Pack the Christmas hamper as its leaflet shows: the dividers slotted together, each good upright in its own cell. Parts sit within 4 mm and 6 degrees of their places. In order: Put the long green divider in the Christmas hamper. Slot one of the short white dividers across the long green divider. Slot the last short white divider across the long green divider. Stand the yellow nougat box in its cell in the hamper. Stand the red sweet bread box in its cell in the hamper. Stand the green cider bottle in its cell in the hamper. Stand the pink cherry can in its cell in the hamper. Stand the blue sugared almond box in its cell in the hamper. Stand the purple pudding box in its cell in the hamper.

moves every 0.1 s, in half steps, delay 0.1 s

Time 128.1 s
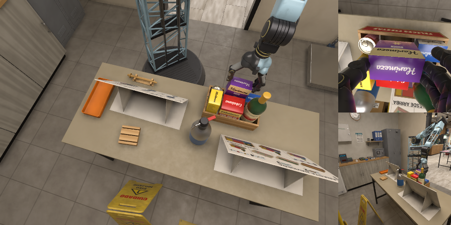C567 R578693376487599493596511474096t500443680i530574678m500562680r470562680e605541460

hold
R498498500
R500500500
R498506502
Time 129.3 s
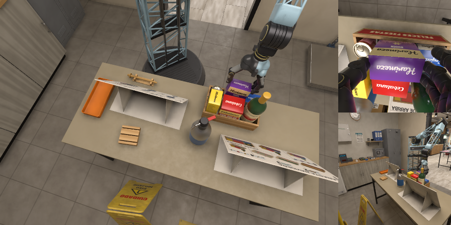C567 R579700378487599492596511474096t500443680i530574678m500562680r470562680e606546459

R484532489508500488500
R481542487507500484500e455496412
R482544489509500484500e453502412
R486538493e468510437
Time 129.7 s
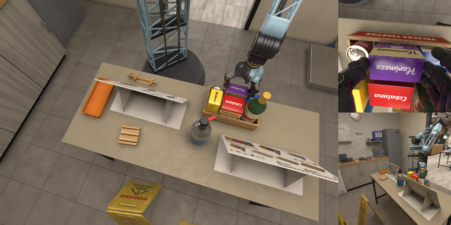C567 R576708376495600497596504474096t500443680i530574678m500562680r470562680e601546448

R492528498502500494500e485512467
R500516502500500498500e495508486
R500508502
R500502500
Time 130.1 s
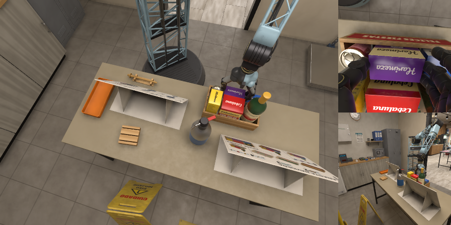C567 R575713375498600499597502474096t500443680i530574678m500562680r470562680e597549439

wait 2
R500500500t500512500m500491500r500492500
Rt500501500m500500501r500500501
Rt500499500i500501500m500501500r500501500
R500500500
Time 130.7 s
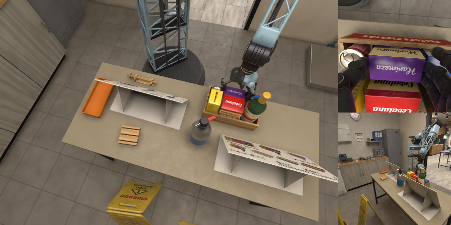C567 R575714375498600499597502474098t500442680i530574678m500563680r470563680e597549438

Rt500499500i500502500m500499500r500499500
R498498500i500502500m500501500r500501500
Rt500495500i500505500m500505500r500505500
R500498500t500486498i500507500m500510499r500510499
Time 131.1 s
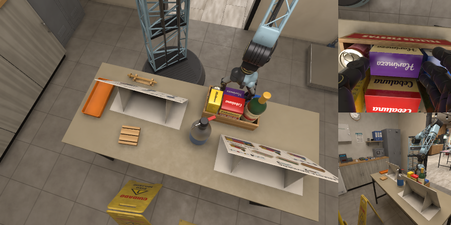C567 R575713375498600499597502474101t500440680i530576678m500564680r470564680e597549438

R500496500t500485497i500505500
R500492500t500488497i500501500r500506499
R500480500t500493498i500498500m500503499r500503499
R502464500t500495498i500497500r500502499
